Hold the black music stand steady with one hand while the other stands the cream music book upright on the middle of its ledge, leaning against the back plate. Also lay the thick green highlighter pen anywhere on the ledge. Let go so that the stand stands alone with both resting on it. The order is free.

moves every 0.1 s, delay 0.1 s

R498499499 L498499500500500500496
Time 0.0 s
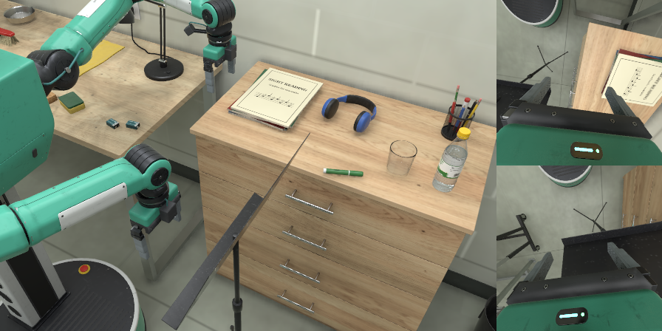C543 R449710415500600500548500588110e379644353 L479693548500600500548500588110e410643610

R498499495502502501500 L501503500498499498500
R497498488504506503494 L505510499496498494490
R495498479506511504500 L510516499493497491500
R493498473509514505496 L514521500491495488494
R493498470510515506500 L516523501490494487500
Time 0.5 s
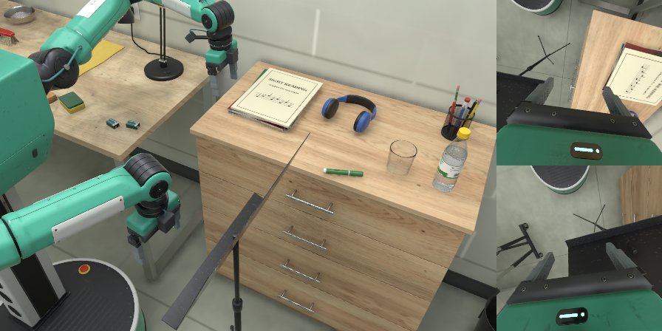C543 R448709409496600507558497581100e377645350 L483699548509599492545503589092e407644612

R494497470510515507497 L518523502489494486492
R496498470510515507500 L522524500489494486500
R496498470510516507496 L528525497490494485493
R495498470510516507500 L535524491492494486500
R496497470510515507496e486508487 L542520486493493487495
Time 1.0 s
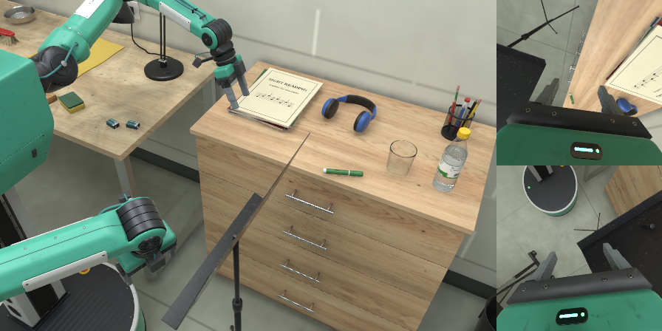C543 R445709393489595528579491560093e367652339 L496713547535591476537510592078e402643614

R496496471510515507500 L545516482496493489500
R496497472510515507497 L546513481498494491497
R497497475510515506500 L547510479500495493500
R501496477510516506496 L548509476502495495496
R504497480510516507500 L548509475502494496500
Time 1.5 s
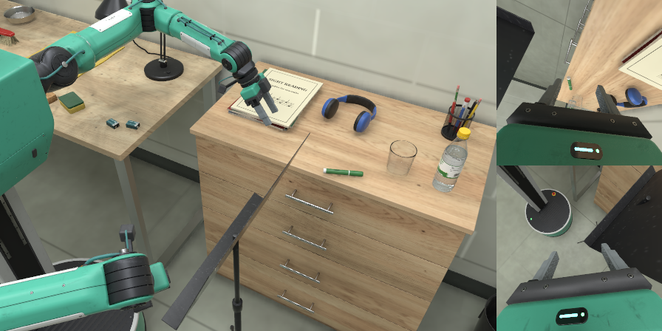C543 R444707378489587549594493534082e359657332 L520721537551583476529510595066e417668610

R507499483510515507496 L547508476502494496496
R509499485510515507500 L548507477503494495500
R512499488510515506497 L548505479503495495497e537532452
R515499491510516506500 L549504478503495496500e536522450
R517499494509516507496 L548503478503495496496e535517447
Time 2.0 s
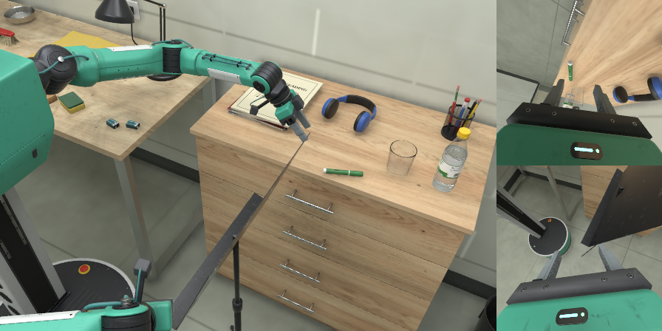C543 R450707370496574567600501505075e358663331 L547725524558580484520505598059e437696588

R518500496509515507500 L546505478502495496500
R519500497510515506496 L545508480502495496497
R519501496510516506500 L536515483502496497500
R520500495510516506497 L524523486
R518500498510515506500 L513523491
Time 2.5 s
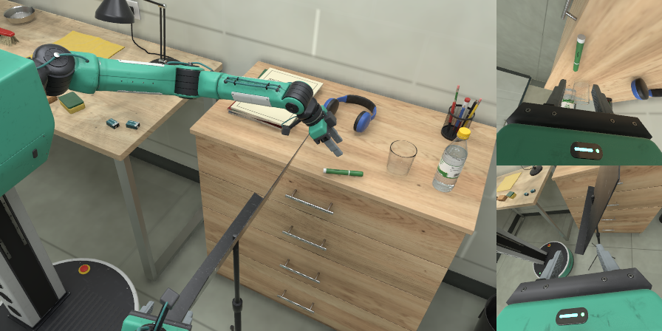C543 R461707367508561579596516478064e362668333 L569732513563577491514500599052e451702563

R515500501510515506497 L506519496500499499500
R511501505509515506500e502508501 L502511498
R507503508508513505500 L499504499500499499503
R503503509507510504500
R501503507505507503500 L498499500500500500495
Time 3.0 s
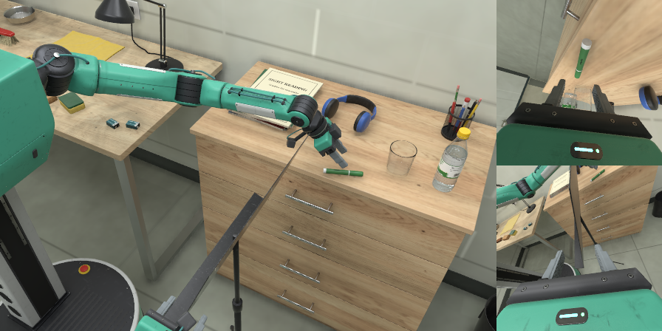C543 R468708369523549584586531458061e363673334 L572739511564576492512500599055e453705556

R500501505503505502500
R499500502501502501503
hold
R498498500500500499496
hold
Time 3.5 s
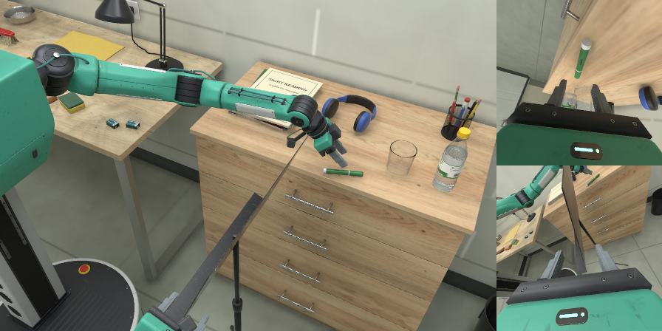C543 R469709371527547584582535455064e361675333 L572739511564577492513500599050e453705556

hold
hold
hold
L498498500
R497499500 L497497500
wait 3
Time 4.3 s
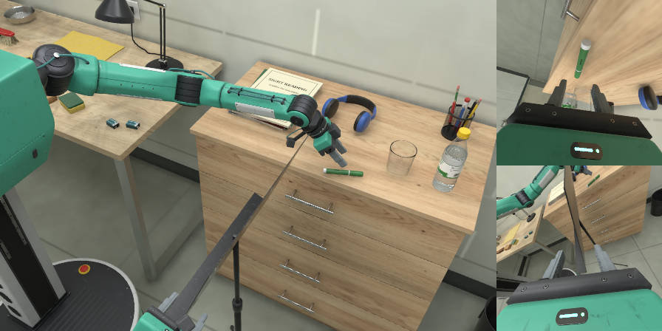C543 R469709371527547584582534455060e360675332 L572739512564577492513500599050e453705556

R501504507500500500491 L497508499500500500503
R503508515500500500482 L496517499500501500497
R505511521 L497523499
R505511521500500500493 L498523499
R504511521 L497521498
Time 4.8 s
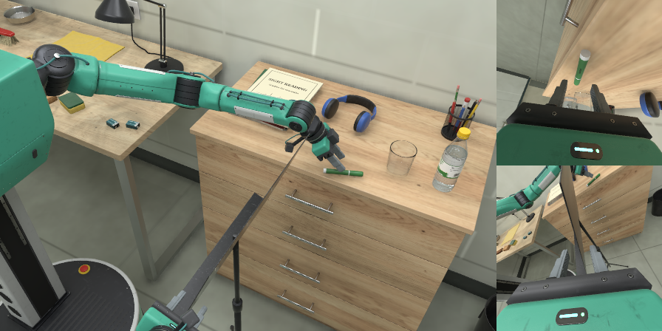C543 R470712376527547584582534455042e362676334 L571745511564577491513500599047e452707556

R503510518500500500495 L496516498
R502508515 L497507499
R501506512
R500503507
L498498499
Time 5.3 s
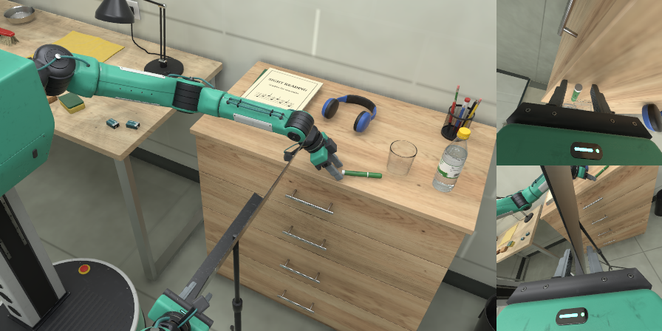C543 R473717385527547584582534455030e365679336 L571753511564577491513500599047e451710555

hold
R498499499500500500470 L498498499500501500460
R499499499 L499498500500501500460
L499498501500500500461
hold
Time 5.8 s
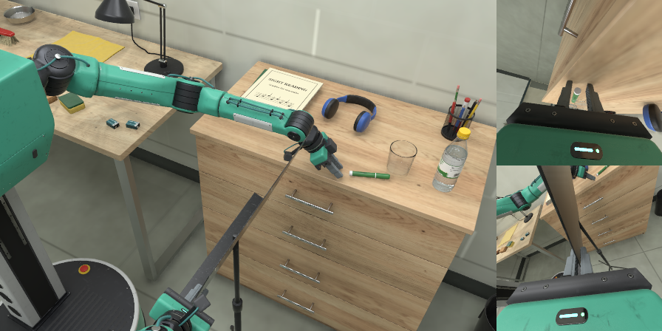C543 R473718386527547584582534455002e365679336 L571752511563577491514500599017e451710555

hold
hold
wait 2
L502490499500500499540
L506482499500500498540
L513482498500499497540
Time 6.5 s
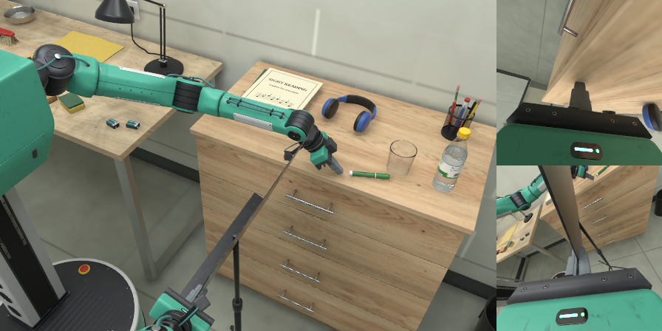C543 R473718386527547584582534455002e365679336 L571751511564576491514500599004e451709555

L520488497500499496521
L525494497500499495500
L526500498500499495500
L520506499
L512511499500500498500
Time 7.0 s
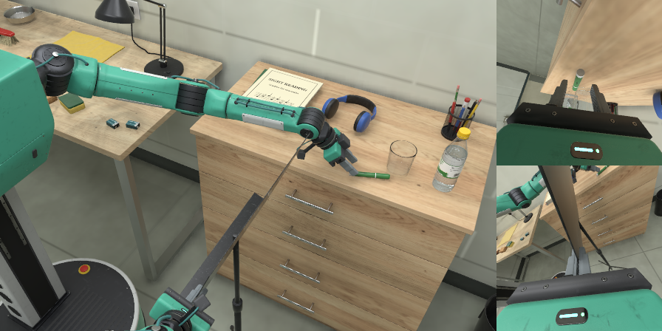C543 R473718386527547584582534455002e365679336 L583747510569572491513500599046e456705544

L506512500
L502511500
L500506499
hold
hold
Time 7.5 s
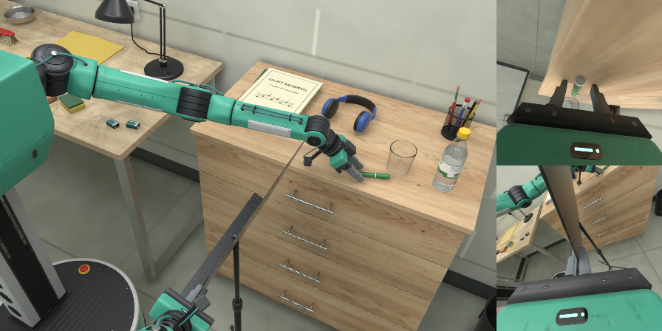C543 R473718386527547584582534455002e365679336 L587753509570571491513500599046e458704536

hold
L498500500500500500460
L498500500500500500460
L498499500500500500460
L498499500500499500475
hold
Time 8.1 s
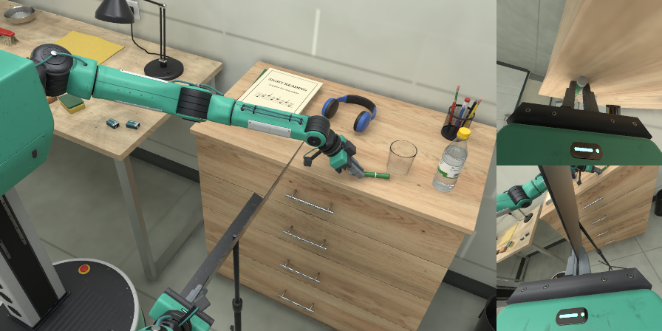C543 R473718386527547584582534455002e366679337 L587753509570571491513500599015e458704536

L498499500500500500500
hold
hold
hold
L492487500500504500500
L485474500500509499500e494501531
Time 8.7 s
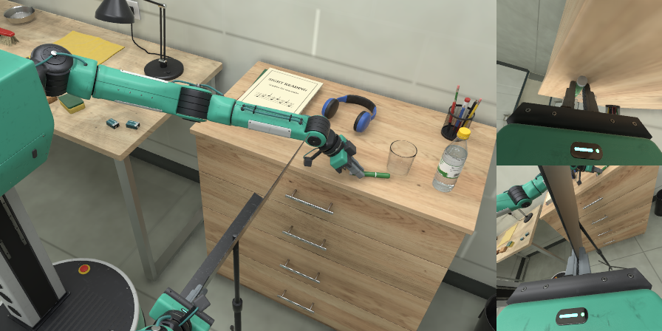C543 R473718386527547584582534455002e366679336 L587753509570571491513500599015e458704535

L479465502500514499500
L474465501500518499500
L470474500500519499500
L468486499500520499500
L466494499500520499500
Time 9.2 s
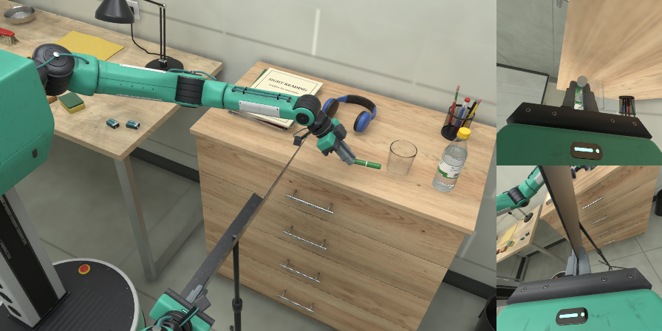C543 R473718385526547584582534455002e366679337 L577739510567570475537499593015e452705557

L466497499500519499500
L466498500500519499500
L467498501500520499500
L466497501501520499500
L466496501501519499500
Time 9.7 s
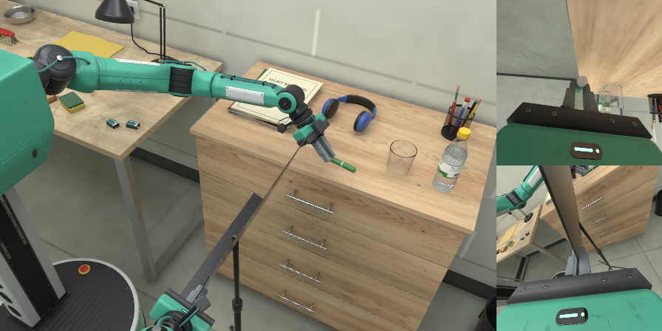C543 R473718385526547584582534455002e366679337 L560738510555569454566497575015e443706573

L465495500500520500500
L464495500500520500500
L465497502500519499500
L465498503500519499500
L465498504500520499500
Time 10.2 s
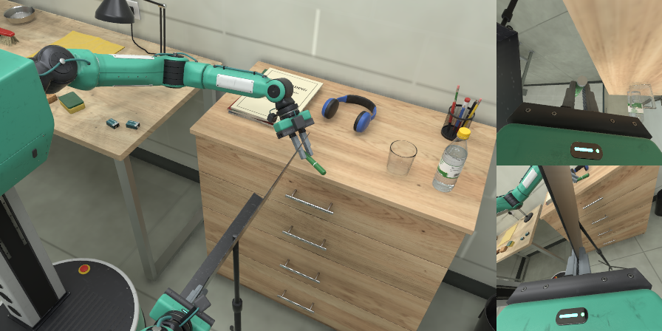C543 R473718385526547584582534455002e366679337 L542737511537569438588495548015e436705584

L464498503500520499500e493495511
L465498503500519499500
L465499504500519500500
L466499501500520500500
L468499497501520499500
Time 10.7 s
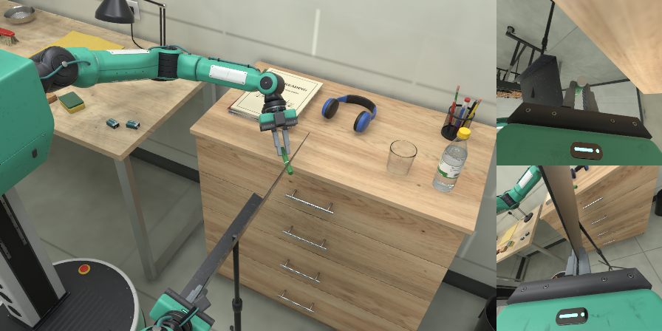C543 R473718385526547584582534455002e366679337 L524737514515569429599494515015e431702592

L470501490501519499500
L471504483500519499500
L475508473500519499500
L478510465501519499500
L480512460501519499500
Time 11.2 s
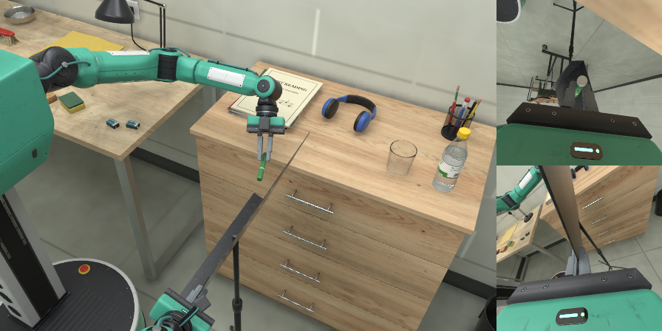C543 R473718385527547584582534455002e366679337 L509739507491570429598492480014e431705590

L482514459500518500500
L489519465500514500500e517515468
L495522474500509499500
L499520487500505499500
L502516496
